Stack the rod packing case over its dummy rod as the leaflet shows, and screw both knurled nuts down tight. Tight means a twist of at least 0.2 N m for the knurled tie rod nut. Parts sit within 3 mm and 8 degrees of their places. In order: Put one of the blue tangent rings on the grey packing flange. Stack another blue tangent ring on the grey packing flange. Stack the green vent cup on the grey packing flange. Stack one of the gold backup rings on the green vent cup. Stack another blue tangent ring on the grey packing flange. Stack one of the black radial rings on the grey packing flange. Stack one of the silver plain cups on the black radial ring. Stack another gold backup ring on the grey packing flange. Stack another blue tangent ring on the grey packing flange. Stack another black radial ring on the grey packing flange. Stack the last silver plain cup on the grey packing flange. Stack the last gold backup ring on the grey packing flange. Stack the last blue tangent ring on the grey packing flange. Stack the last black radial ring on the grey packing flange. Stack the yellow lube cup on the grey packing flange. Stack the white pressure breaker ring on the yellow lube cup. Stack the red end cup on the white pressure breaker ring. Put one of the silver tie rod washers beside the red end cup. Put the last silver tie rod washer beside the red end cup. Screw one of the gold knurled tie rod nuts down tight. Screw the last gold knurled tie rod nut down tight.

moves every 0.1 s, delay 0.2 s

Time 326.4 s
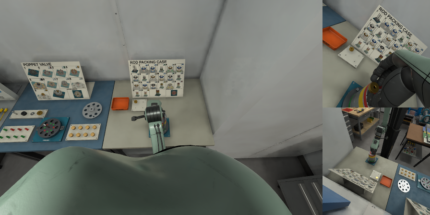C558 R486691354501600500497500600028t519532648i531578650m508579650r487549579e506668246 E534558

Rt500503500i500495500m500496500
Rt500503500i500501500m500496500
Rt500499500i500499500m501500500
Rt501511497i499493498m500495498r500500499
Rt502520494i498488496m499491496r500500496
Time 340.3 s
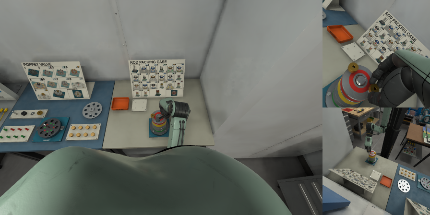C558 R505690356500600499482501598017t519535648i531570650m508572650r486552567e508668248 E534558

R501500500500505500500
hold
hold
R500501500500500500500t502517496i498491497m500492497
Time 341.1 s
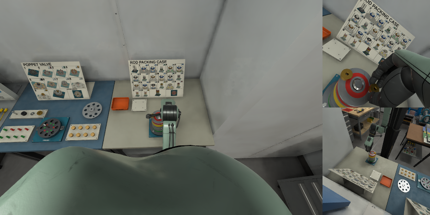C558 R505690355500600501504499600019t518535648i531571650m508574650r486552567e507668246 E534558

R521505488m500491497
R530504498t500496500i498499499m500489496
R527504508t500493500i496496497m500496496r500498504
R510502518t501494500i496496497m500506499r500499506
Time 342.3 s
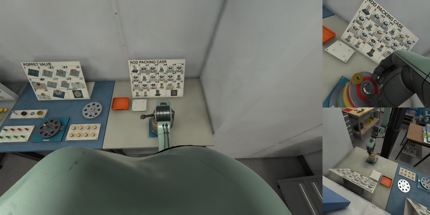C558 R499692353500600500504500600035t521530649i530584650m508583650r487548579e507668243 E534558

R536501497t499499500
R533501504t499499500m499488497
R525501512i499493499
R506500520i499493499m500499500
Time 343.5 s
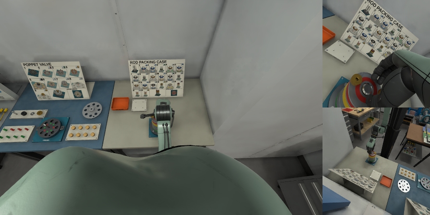C558 R499691353501600500504500600035t521529649i531583650m508584650r487548580e508668244 E534558

R536500494t498499500
R533500503m498489498
R526500512i498492499
R507500520i499493499m500499500
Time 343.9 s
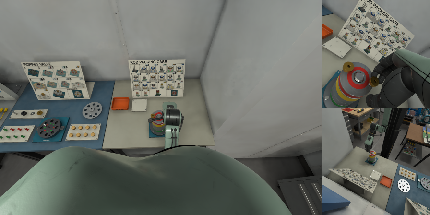C558 R511691351499600500503500600039t520529649i532589651m508584650r487548580e507668242 E534558

R488500524i500498500
R474500517i500501500
R467500505i500501500m500501500
R467499490t507504500
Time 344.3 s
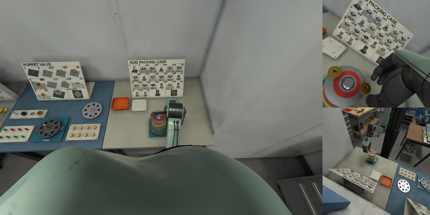C558 R508691360500600499504500600039t513525649i531583650m508583650r487548580e507668250 E534558

R473499480t512511500
R493501477t505506499
R513501481t501501500
R528501488t499499500
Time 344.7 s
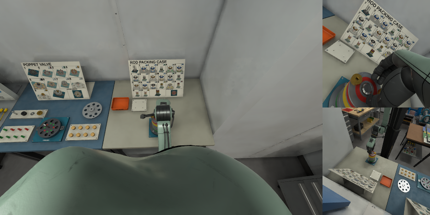C558 R498691354500600500504500600035t520529649i531583650m508584650r487548580e507668246 E534558

R536503494
R533502503m499488497
R526501512i498492499m500493498
R507500520i498492499m500499500
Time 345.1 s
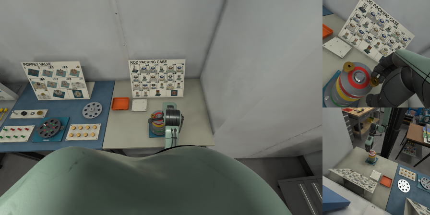C558 R509691351499600501503499600041t520529649i533592651m508586650r487548580e507668240 E534558

R488501523i500498500
R474501517m500502501
R467500505i500501500
R468499490
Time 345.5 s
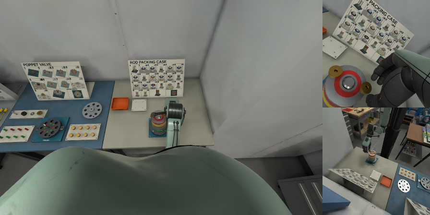C558 R508692359500600499504501600039t513525649i531583650m508583650r487548580e507668250 E534558

R475499480t510510500
R494501478t503505500
R513501482t500501500
R527500489
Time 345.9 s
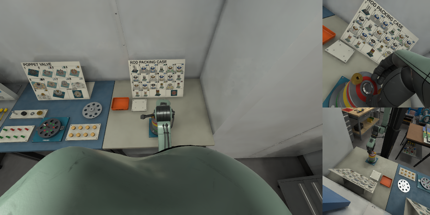C558 R498691354500600500504500600036t521529649i530583650m508584650r487548580e507668246 E534558

R536502495
R533502504m498488497
R527501510i498492499m499493498
R515499508i499493499m500499500
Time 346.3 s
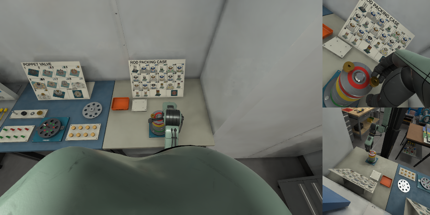C558 R511692351499600500503500600038t520529649i531589651m508584650r487548580e507668242 E534558

Ri500499500
hold
R499500501m500501500
R499500502
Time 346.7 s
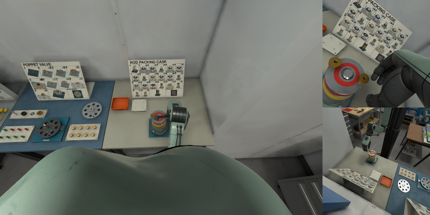C558 R514691354500600500504500600035t520529649i530583650m508583650r487548580e507668245 E534558

R492500512
R483501521
R474501517
R468500506
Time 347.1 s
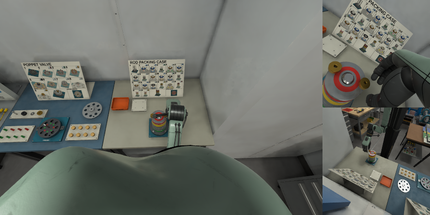C558 R511692358500600500504500600035t520529649i531583650m508584650r487548580e507668247 E534558

R467499490t508505500
R474499480t513512500
R494501477t505506499
R514501480t500501500
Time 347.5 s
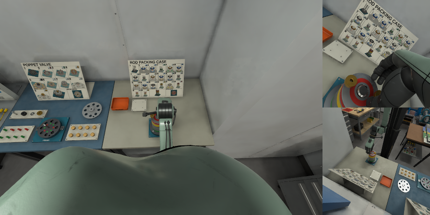C558 R498691356500600500504500600036t520528649i531583650m508584650r487548580e507668246 E534558

R528500488
R535501496
R532502504m499489498
R525502511i498493499
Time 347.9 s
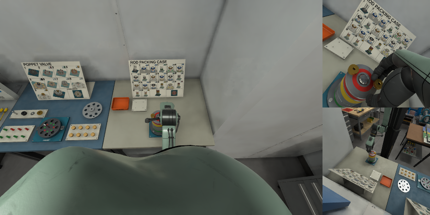C558 R507691351499600501503499600041t520529649i532590651m508588651r487548580e507668241 E534558

R506500519i499493499m500499500
R488499523i500499500
R474500516m500501500
R468500504
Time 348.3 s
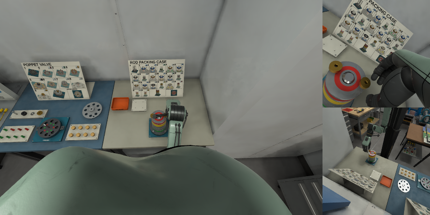C558 R510692359500600500504500600035t520529649i531582650m508583650r487548580e507668249 E534558

R468499490
R475499480t510510500
R494500477
R513500481t500501500
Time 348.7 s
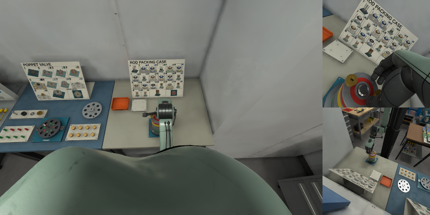C558 R499691355500600500504500600036t520528649i531583650m508584650r487548580e507668246 E534558

R528500489
R537500495
R533501503t499499500m498487497
R525501511
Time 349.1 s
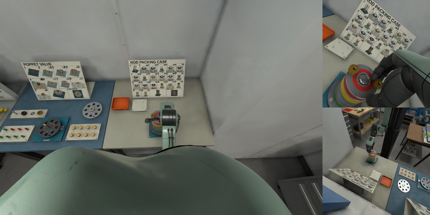C558 R506691350499600501503499600041t520529649i532587651m509593652r487548580e507668240 E534558

R506500519i498492498m500499500
R487499523i499498500
R473500517m500502501
R467500506i501501500m500501500
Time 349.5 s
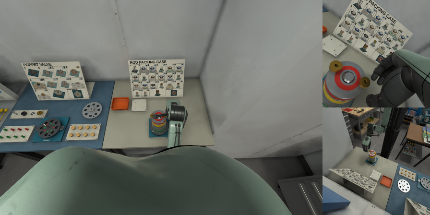C558 R511691357499600500504500600035t519529649i530582650m508582649r487548580e507668247 E534558

R469500491t507505500
R477500481t509510499
R495501478t503504499
R513500482t500501500
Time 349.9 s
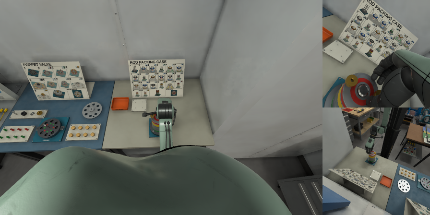C558 R499691357500600500504500600037t519527649i531583650m508583650r487548580e507668249 E534558

R527500489t499499500
R536501495
R534502503m498489498
R526502511i497493499m499493498
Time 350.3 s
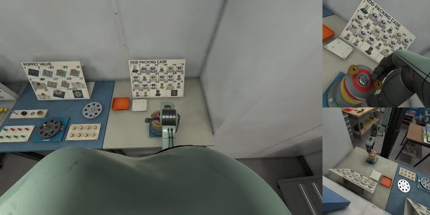C558 R505691351500600501503499600041t520529649i532586650m509592651r487548580e507668240 E534558

R507501519i498492499m500499500
R488501523i499498500
R473500517i500500501
R466499506i500501500m500501500
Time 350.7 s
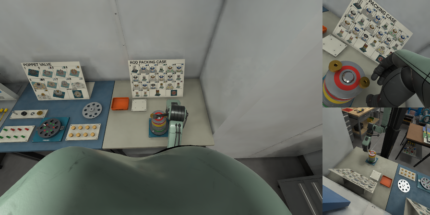C558 R510692358499600500504500600035t520529648i530582650m508583650r487548580e507668249 E534558

R467499490i500501500
R475499480t511511500
R494501478t503505500
R512501483t500501500
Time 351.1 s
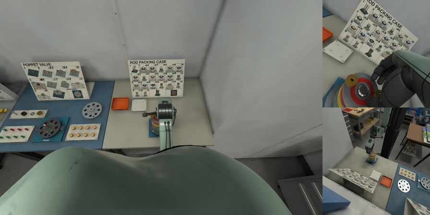C558 R499691356500600500504500600038t519527649i530583650m508584650r487548580e507668248 E534558

R527500490
R536501496
R535501504m498489498
R527501511i498494499m499493498
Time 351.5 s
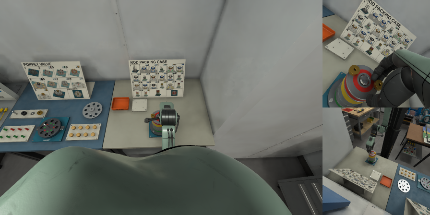C558 R505691351500600501503499600041t520529649i531585650m509592651r487548580e508668241 E534558

R506500519i499493499m500499500
R487501524i500499500
R474501517
R469500504
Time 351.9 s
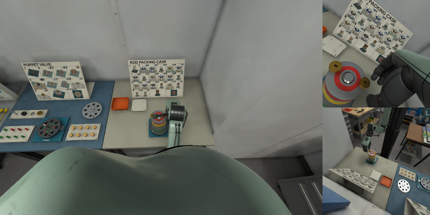C558 R511692358499600500504500600035t520529649i530583650m508582649r487548580e507668247 E534558

R474500491t508504500
R486499485t513510500
R504501488t505507500
R517501494t501501500
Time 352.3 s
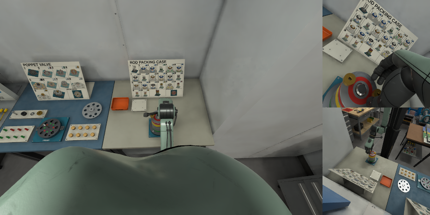C558 R501692356500600500504500600037t520528649i531583650m508583650r487548580e507668247 E534558

R515501498t498499500
hold
hold
hold
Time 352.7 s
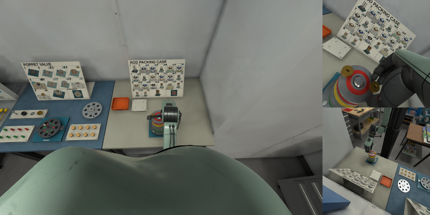C558 R506692355500600500504500600035t520529649i531583650m508583650r487548580e507668245 E534558

hold
R501500500500486500500
R501499500500472500500
R501498501500467500500
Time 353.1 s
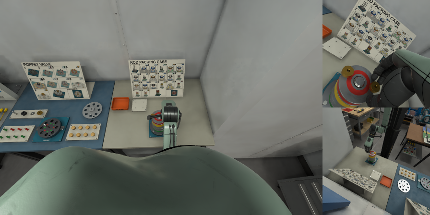C558 R506692355500600500495500600036t520529649i531583650m508583650r487548580e507668245 E534558

R500499501500465500500i500499500
R500499501500473500500t500503500i500496500m500496500
Rt500505500i500495500m500495500
Ri500495500m500495500
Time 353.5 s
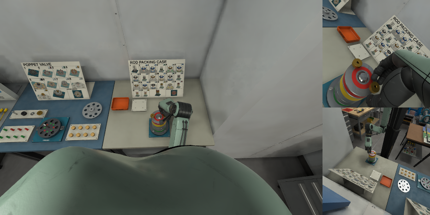C558 R506692355501600500453500588035t519529649i531583650m508583650r487548580e508668251 E534558

R501499499500500501500t500504500i500494500m500495500
Rt500504500i500495500m500495500
Rt500504500i500499500m500495500
Rt500504500m500500499
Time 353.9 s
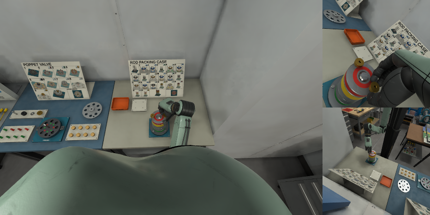C558 R506691355500600500449499586023t520535649i531577651m508576650r487548580e509667254 E534558

Rt500505499i499495499m500497499
Rt501516495i499489497m500491496r500501497
Rt503527490i498483495m499485494r500500496
R500501500500509500500t503529489i497482494m499484493
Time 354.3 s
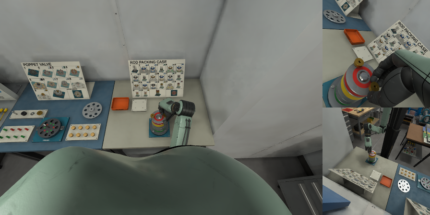C558 R506691355500600500449500586019t520537648i531576650m508575650r487548579e509667254 E534558

R500500500500524500500t503529489i497482494r500500497
R499500500500532499500i497483494r500500497
R499500500500532499500r500500497
R500500500500532500500r500501497
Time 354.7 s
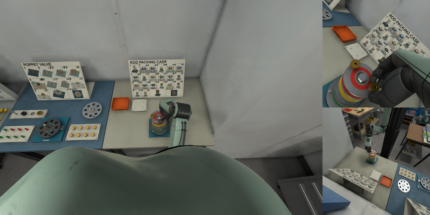C558 R506692355500600500470500595017t518538648i531574650m508574649r487549575e508668250 E534558

R500500500500532500500t508529489r500501497
R500500500500531500500
R500500500500532500500t509530489r500501497
R500500501500532500500
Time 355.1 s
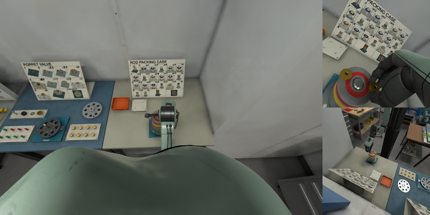C558 R505692355500600500518500598016t516538648i532573650m508574649r486549571e507668245 E534558

R500500501500530499500
R500499501499528499500t510530489r500502499
R501500500499526500500
R501500500500524500500
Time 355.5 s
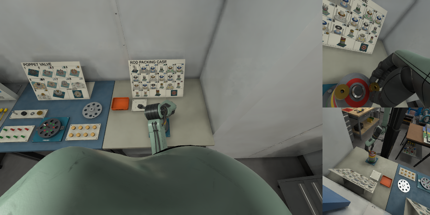C558 R505692355500600500564500577016t515538648i532572650m508574650r486551568e505668251 E534558

R501499500500522500500t513530488
R501500500499520500500
R500500500499518500500
R500499501499516500500
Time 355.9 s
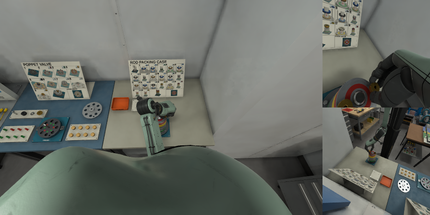C558 R505692355500600500586500551016t514538648i532572650m508574649r486552568e503667259 E534558

R500499500499510500500t514530488
R501500500500504500500
hold
Rt516531488m499484493
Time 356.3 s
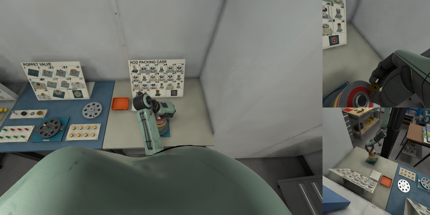C558 R505692355500600500593500538016t515538648i532572650m508574650r486552568e501666262 E534558

Rt513525492i497488496m499487495
Rt505510498i499495499m500495499
Rt495500499i500501500m501500500
Rm501501500
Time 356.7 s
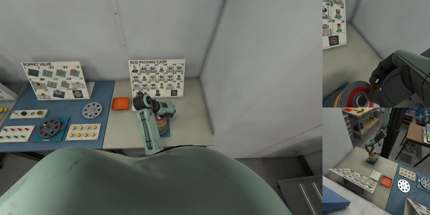C558 R505692355500600500593500538016t522537648i532571650m507574650r486552568e501666263 E534558

Rt494500499i500502500
R500500499i500501500m500501500
Rt499499500i500503500m500503500
Rt500495500i500508500m500507500r500499503
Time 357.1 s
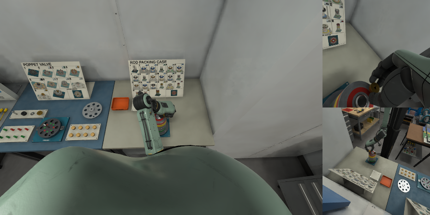C558 R505691355500600500593500537021t516535648i532574650m508576650r486552568e501666263 E534558

Rt502492500i500511499m500508499r500498506
Rt503494501i499507500m500505500r500499506
Rt503498501r500499506
Rr500499505
R500500500500498500500r500498505
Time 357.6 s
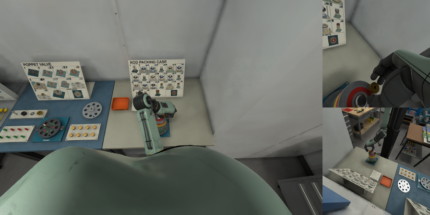C558 R505691355500600500593500537036t517528648i532584649m508584650r487550573e501666263 E534558

R500500500500483500500t501501500
R501500500500467500500
R501500498500461500500
R501500498500462501500
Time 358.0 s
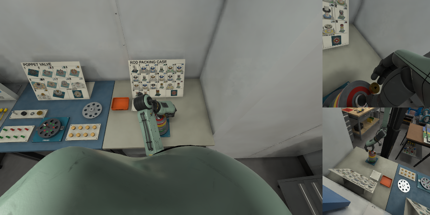C558 R505691355500600500588500547036t519529649i531584650m508584650r487549579e502666260 E534558

R501500500501464501500
R501500501501465500500
R500500500501467500500
R500499499501475500500t500504500i500496500m500496500
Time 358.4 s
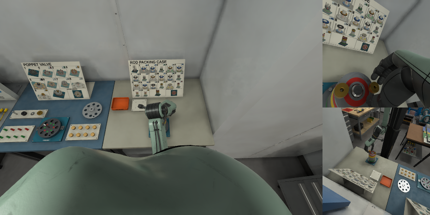C558 R505692355500600499542501591036t519529649i531584650m508584650r487548579e506668247 E534558

R501500499501488500500t500506500i499495500m500494500
Ri499495500
R500500500t500505500i500495500m500494500
Rt500505500i500495500m500494500
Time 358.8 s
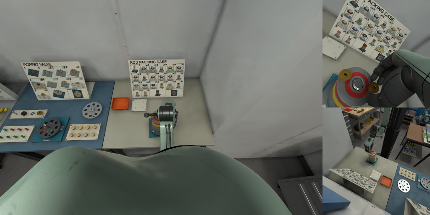C558 R506691355501600500514500599028t519533649i531580650m508579650r487548579e507668245 E534558

Rt500505500i500495500m500494500
Rt500500499i500495500m500499500
Rt501512496i499495498m500494497r500500499
Rt503524492i498490496m500489494r500500496
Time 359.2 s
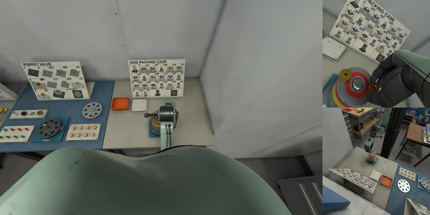C558 R506691355500600500514500599020t519536650i531575650m508575651r487548579e507668245 E534558

Rt503529490i498488495m499487494
R500499500500506500500t503523493i499490497m499490496r500500496
R500499500500517501500r500500497
R499499501500524500500t503522493r500500497
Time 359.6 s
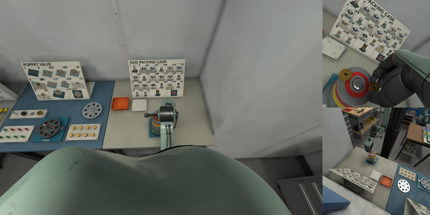C558 R506692355500600500518500598017t519538648i531574650m508573650r487548575e507668245 E534558

R499500501500524500500r500501497
R500500501500522500500t507524492i497490497m500489495r500501497
R500499500500521500500t510527491i497489496m500486494r500501497
R500500500500519500500t511530489i497488495m500485493r500501497
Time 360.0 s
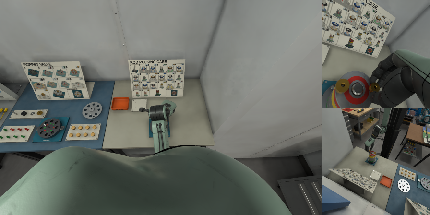C558 R505692355500600500550500586017t514538648i532573649m508574650r487549571e506668248 E534558

R500500501499517500500t512531489i497487495m499484493
R500500500499516500500r500501498
R500500500499515500500t515531489r500502499
R500500501499514500500
